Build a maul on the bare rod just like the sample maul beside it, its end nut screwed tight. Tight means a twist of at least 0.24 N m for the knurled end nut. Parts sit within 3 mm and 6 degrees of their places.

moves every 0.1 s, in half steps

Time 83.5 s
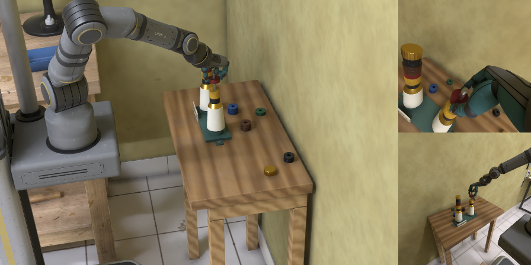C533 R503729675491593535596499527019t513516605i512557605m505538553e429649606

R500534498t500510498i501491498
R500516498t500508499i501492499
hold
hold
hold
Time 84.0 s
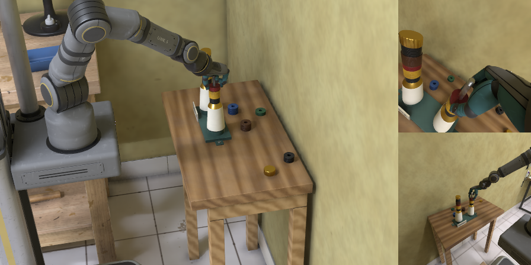C533 R503734674491593535596499527019t513516605i512557606m505538553e430649608

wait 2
Rt500504499i501496499
Rt500499500i500499500
Ri500501500
Rt500499500i500502500
Rt500498500i500503500
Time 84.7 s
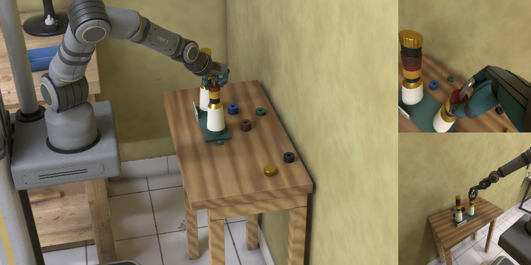C533 R503734674491593535596499527021t513514605i512558606m505538554e430649608

Rt500497500i500503500
Rt500493500i500510500m500499503
Rt500495500m500499506
Rt500498500i500506499m500499506
Rt500502500m500500505
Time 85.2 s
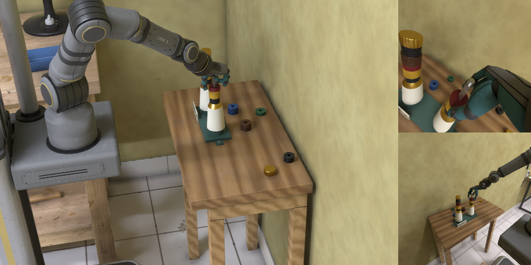C533 R503734674491593535596499527031t513509605i512568606m505537558e430649608

Rm500500503
Rm500500502
hold
Rm500500501
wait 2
R505492490500494500500
R511484481500488500500
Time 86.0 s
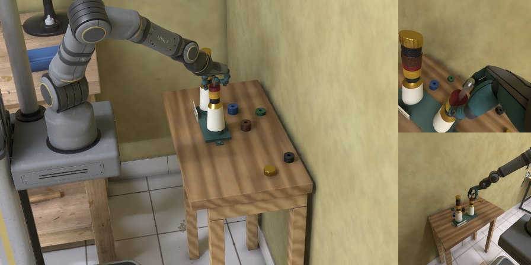C533 R503734674491593534596499528029t513511605i512568605m505537562e430649607

R530480470502480500500
R550488469502472500500
R571510480502464500500
R582538497500460502500
R581562513500456502500
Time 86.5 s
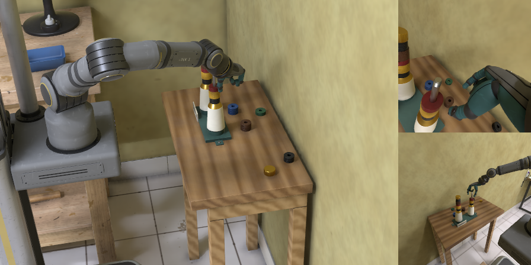C533 R513732669484593533589499546029t513511605i512568605m505537562e443669591

R573578524500454502500
R560590529500454500500
R550594533500456500500
R536590530500460500500
R523582525500466500500
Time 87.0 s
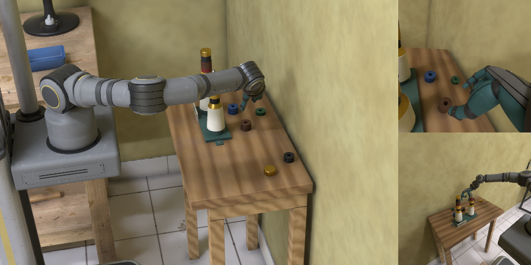C533 R528753676471593524564500577029t513511605i512568605m505537562e462697600

R509568517500472500500e526564545
R499552510500478498500e514548531
R498530504
hold
R500500500498500500500
